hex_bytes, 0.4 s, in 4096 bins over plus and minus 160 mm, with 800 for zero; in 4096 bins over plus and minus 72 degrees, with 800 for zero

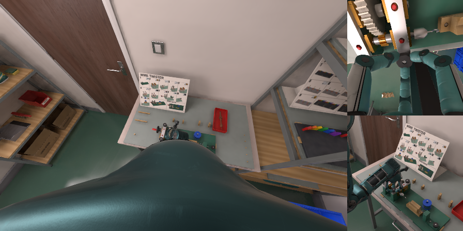R -9 795 249, 0 100 -1, 63 0 -78, 21, tips 0 -20 151, 16 9 151, -16 9 151. Base. Camera 919, 0 87 50, 100 0 0

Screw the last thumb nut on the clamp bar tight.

803808802808801AC8F308006E98AB9328B39066C78B991F800800800
